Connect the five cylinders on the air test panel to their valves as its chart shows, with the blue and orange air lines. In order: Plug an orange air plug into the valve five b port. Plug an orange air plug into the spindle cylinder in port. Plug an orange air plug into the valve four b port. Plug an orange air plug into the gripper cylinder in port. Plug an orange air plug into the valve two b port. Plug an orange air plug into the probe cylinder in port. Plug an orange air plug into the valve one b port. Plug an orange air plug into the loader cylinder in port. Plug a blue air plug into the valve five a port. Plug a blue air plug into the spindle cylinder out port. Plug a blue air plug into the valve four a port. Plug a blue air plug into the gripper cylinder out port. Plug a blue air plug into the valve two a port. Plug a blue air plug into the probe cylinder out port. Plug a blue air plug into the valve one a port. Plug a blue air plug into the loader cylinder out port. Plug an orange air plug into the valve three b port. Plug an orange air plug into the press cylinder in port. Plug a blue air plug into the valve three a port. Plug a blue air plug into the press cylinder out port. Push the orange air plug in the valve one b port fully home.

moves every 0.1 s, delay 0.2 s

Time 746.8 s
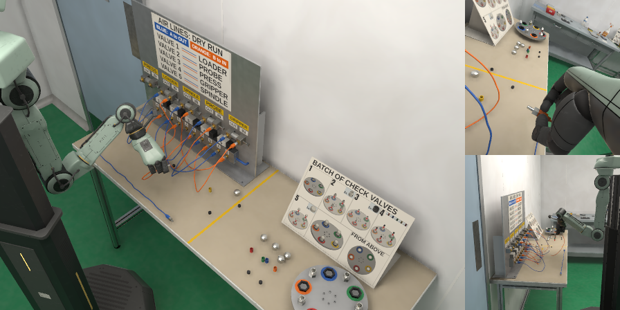C544 R430822565515598511557501418000t523542629i524567631m508554576r487552568e340807534

R466499535501482501500
R464500536501482501500
R464501536502483501500
R465501535502484501500
R465501536502483501500
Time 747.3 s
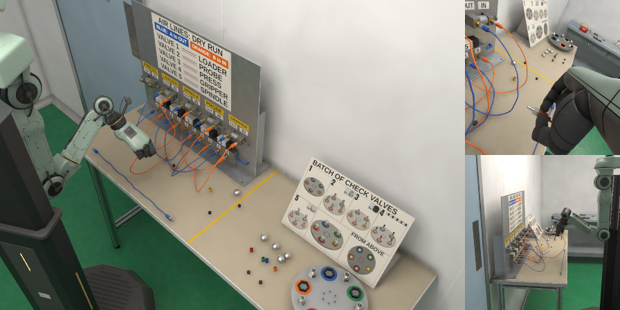C544 R412820584511598517581501441000t523542629i524567631m508554576r487552568e335807527

R464501536502483502500
R464501536501484502500
R465500536501486502500
R467500538502488502500
R469500541502489502500
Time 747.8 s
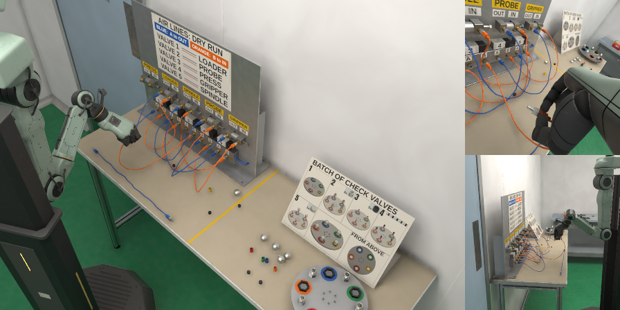C544 R392820603504598520595502468000t523542629i524567631m508554576r487552568e337807527

R476498544501490502500
R483496547501491501500
R492495550501494501500
R500494550501497502500
R505492551
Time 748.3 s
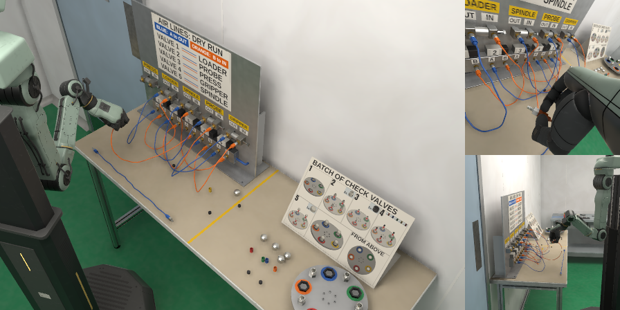C544 R378819627500598522599503487000t523542629i524567631m508554576r487552568e340807544

R508492550501502501500
R509492549502505500500
R509492549502507500500
R510493550501511500500
R512496549501515500500
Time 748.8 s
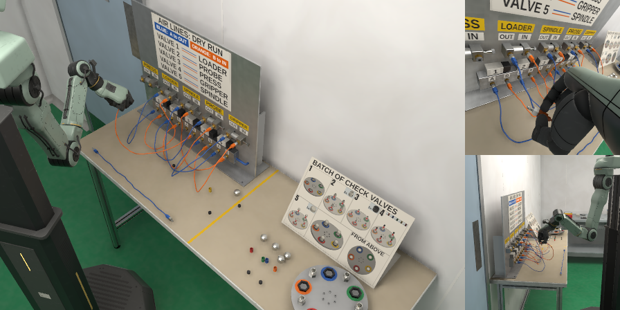C544 R381815655499597523599505484000t523542629i524567631m508554576r487552568e343800571

R515502543502516500500
R517508535502517500500
R518512526501518500500
R517514519501517500500
R515513514501515500500
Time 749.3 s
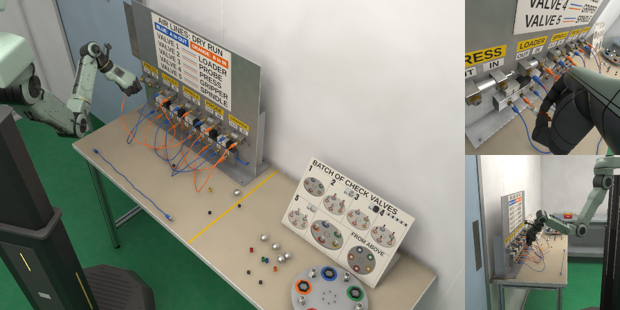C544 R389816678505597523590506456000t523542629i524567631m508554576r487552568e347787595

R512510511501513500500
R509507509501510500500
R506505506501507500500
hold
Rt503516491i503484489m500500499r499500499
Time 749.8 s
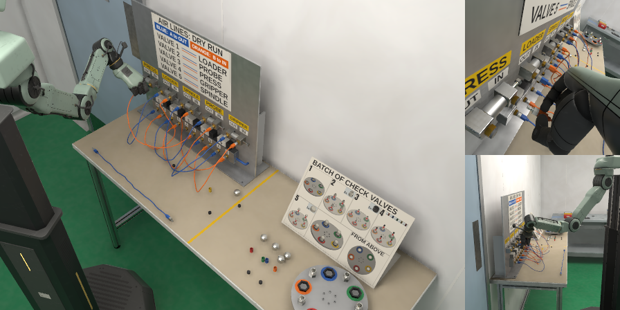C544 R396822685511597522576506436000t523542629i524567631m508554576r487552568e350778605

R500500499t503512494i503488493
Rt502508496i501492495m500501498
Ri500491494m500500499
hold
Ri501492495m500500501
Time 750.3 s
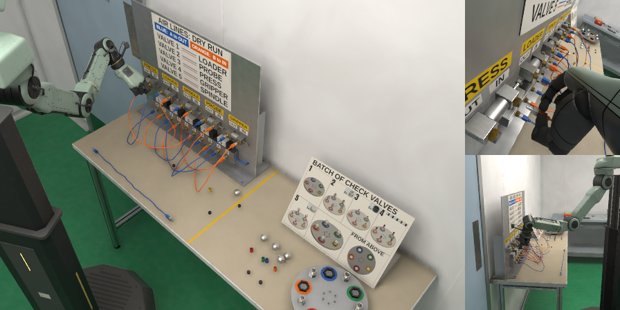C544 R396823685511597523575507435000t523542629i526567631m508555575r486552567e350778605

hold
R500500501499501501500
R501499503498502502500
R502498505496502504500
R503497506496503505500
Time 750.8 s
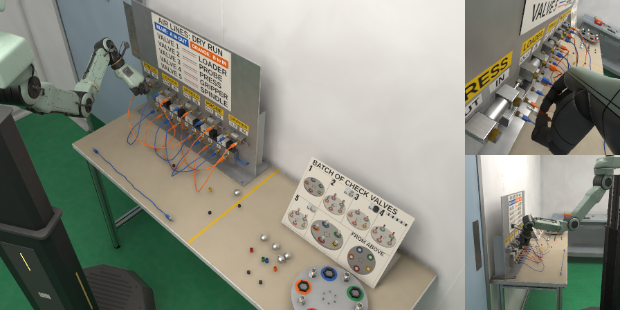C544 R396823685510597522575507434000t523542629i525567631m508555575r486552567e351776607

R503498505497502503500t502510496i502491495
R503499503
R503499503501500500500t502509496i501492495
R503500503501500499500
hold
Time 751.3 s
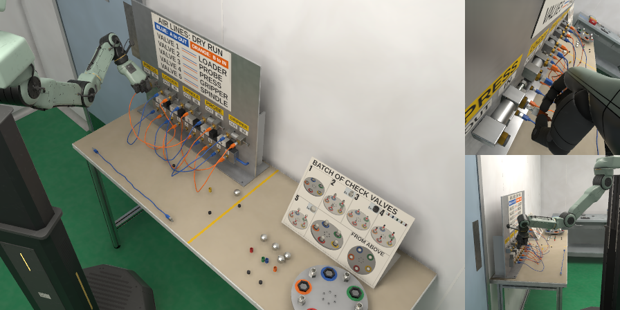C544 R398822688506598516572507431000t523542629i526567631m508555575r486552567e353770612

hold
R502500501501500500500t502511494i502489493
R503500502501499500500t503513493i503487492
R504500503501498500500t503515492i503486491
R505500505501497500500t503518490i503483489
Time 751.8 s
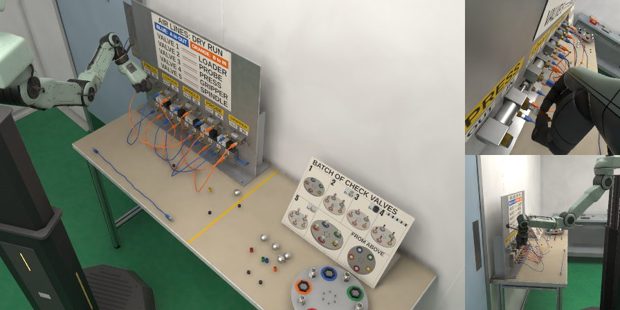C544 R398822688507598518573507432000t523542629i524567631m508555575r486552567e354770612

R505499507i502482488
R504498507
R504499508t504518490
R505500508
R506499509
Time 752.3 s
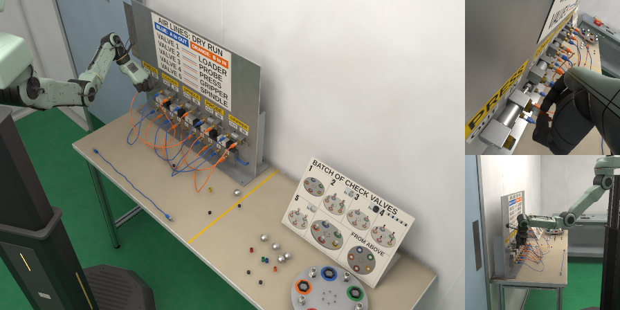C544 R399822689507598518574507434000t522542629i524568631m508555575r486552567e354769612

R507499509501500499500
R506499509502500498500
R500501501500500501500t504518490
hold
hold
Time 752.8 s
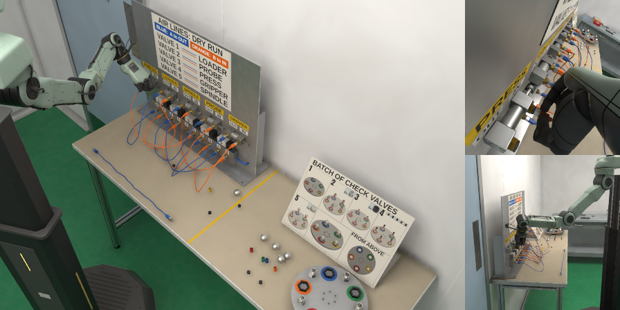C544 R400822690508598520574507433000t521543629i524568631m508555575r486552567e354769613

hold
hold
hold
R500501501
R499501500
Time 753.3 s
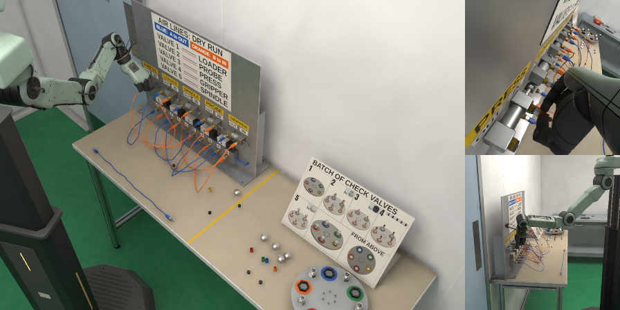C544 R400822690507598519574508433000t521542629i524568631m508555575r486552567e355769613

hold
Rt503516491i504483490
Rt503517490i504483489
Rt503518489i504482488
Rt502514493i503486492
Rt501505498i501495498
Rt500499500i499500500
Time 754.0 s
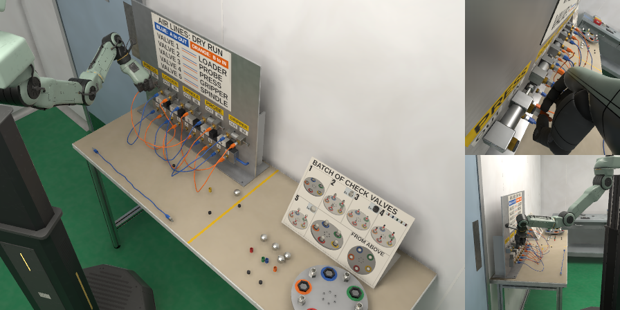C544 R400822690506598519574508433000t522542629i525567631m508555575r486552567e354769613

Ri499501500
Rt500499500
Rt500499500i500501500
Rt500496500i500503500
Rt500494500i499507500m500499504r500499504
Rt500496500i499507499m500499507r501497507
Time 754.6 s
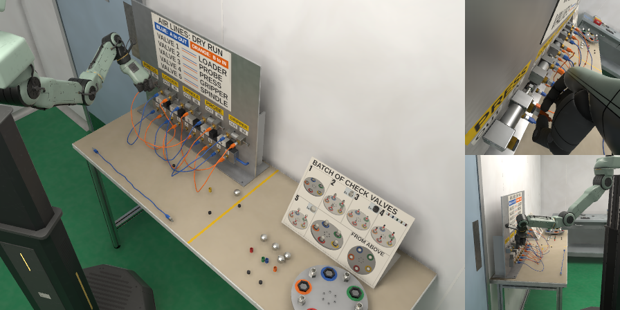C544 R400822690506598518574508433003t521540629i524570631m508555575r486552567e354769613

Rt501500500i500503499m500500507r501497509
R499499499500499500500m500500507r501498508
R497496496500496500500m500499506
R494493492500493500500t500501500i500499500m500499505r500500503
R491489489500490499500m500499504
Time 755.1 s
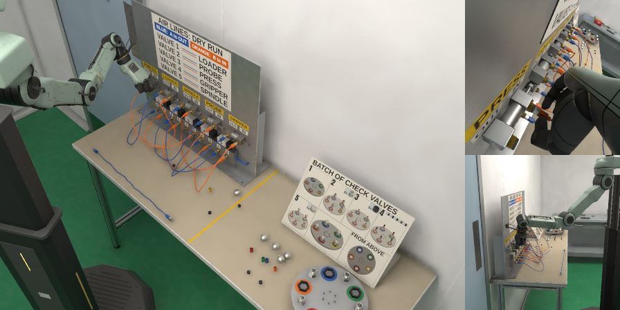C544 R399822690506598519576508435007t522538629i524575630m508553586r487548578e354771611

R491486487500488499500r500500501
R495488480500488500500
R500491473500488499500
R504494468500488499500t500498500i499502500
R508499460500491499500t500496500i499504500
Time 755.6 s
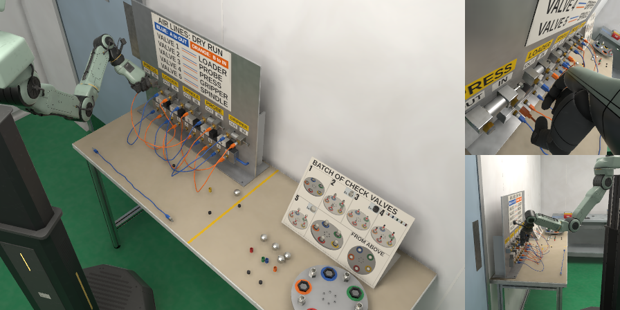C544 R396815680503598520588507453006t522538629i524574630m508552589r487548579e351784598

R511504452501494499500
R513506449501497499500t500498500
R514506449500500498500
R514507449500502498500
R513509449501505499500
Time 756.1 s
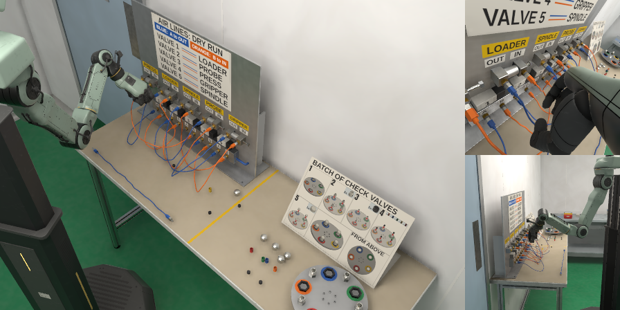C544 R402816655503597522593506463011t522535629i523578630m508552589r487548579e350798575

R513512450501509499500
R513514451500511498500
R512516451500513498500
R512517452500514499500
R512518452500515499500
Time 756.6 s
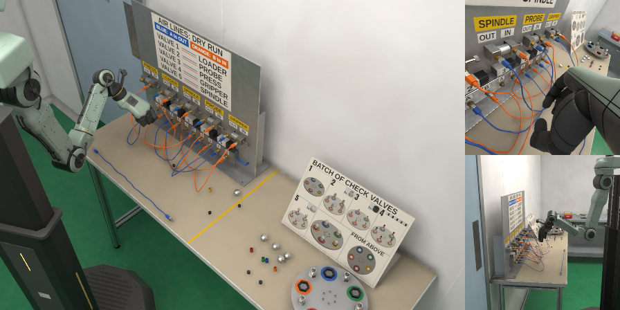C544 R409823627509597524586505449011t522535629i523578630m508552589r487548579e347805554

R512518453500517498500
R512518453500518498500
R511519453499519498500
R511518455499519498500
R511517457499519498500
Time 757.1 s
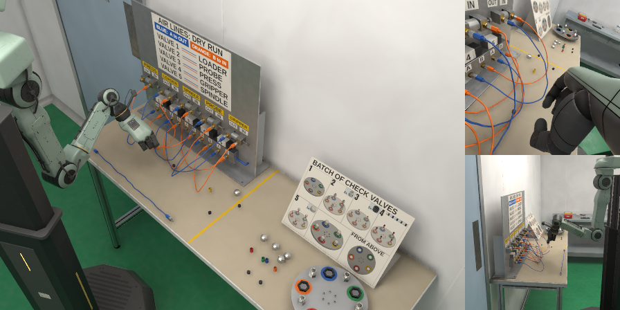C544 R416833601518596520565504424011t522535629i523578630m508552589r487548579e343807540

R511516458499519498500
R510516459499518498500
R510516460500518498500
R510516460499519498500
R510515461499519499500
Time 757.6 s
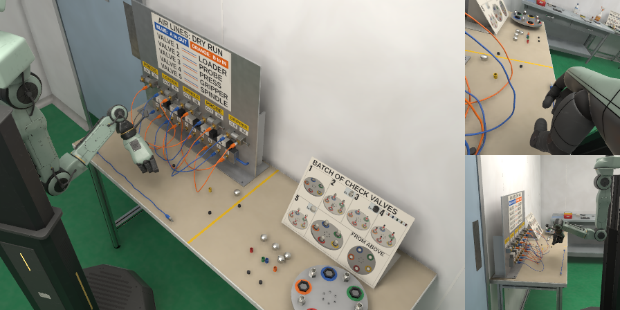C544 R422842577527595513535503406011t522535629i523578630m508552589r487548579e338807533

R510514463499519499500
R510514464499519498500
R510514466498519498500
R510513466498518499500
R510513467499518499500
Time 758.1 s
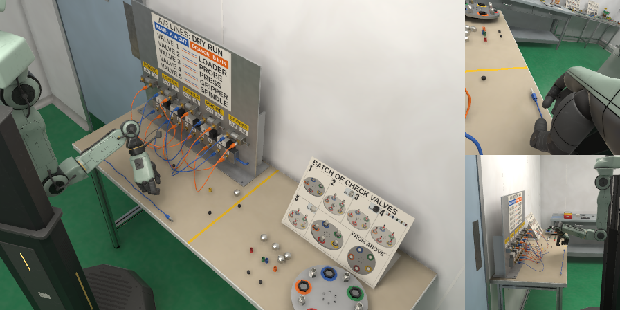C544 R428850556532595501500501400012t522535629i523578630m508552589r487548579e339807533

R509515469499519499500
R508516473498519499500
R506515482498516499500
R503514491499513499500
R501512497499510500500
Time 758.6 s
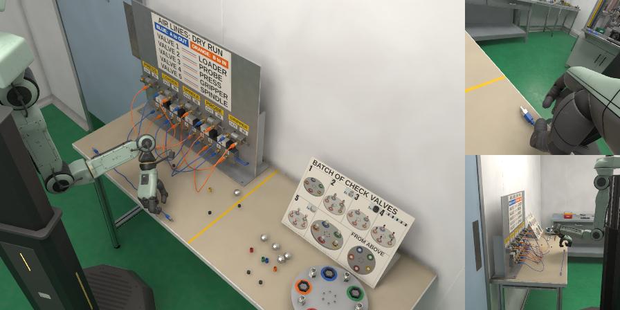C544 R432858540531594489467500406012t522535629i523578630m508552589r487548579e345807537

R500510500500507500500
R500505501500504500500
hold
hold
R508506498
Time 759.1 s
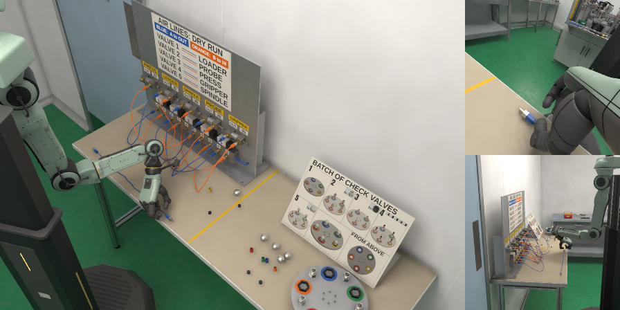C544 R433863539530594484456499410012t522535629i523578630m508552589r487548579e349807539

R514512495501499499500
R510513496
R503512499
R500509501
R499507500
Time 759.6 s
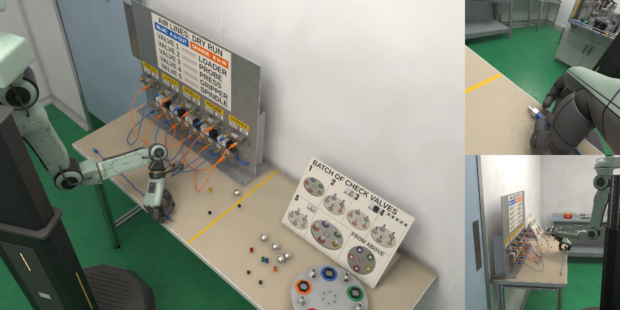C544 R437868538531594485457500410012t522535629i523578630m508552589r487548579e351807540

R500504500
R500502500
hold
Rt500503500i500497500
Rt500505500i501495500
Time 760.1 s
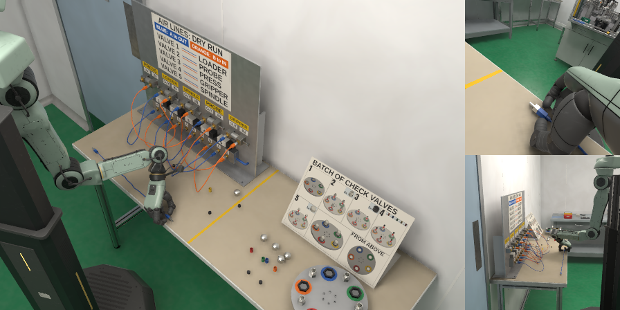C544 R437870538531594486457500410011t522535628i523578630m508552589r487548579e351807540

hold
Ri501495500
Ri500495500
Ri500495500
Rt500500499i500498499
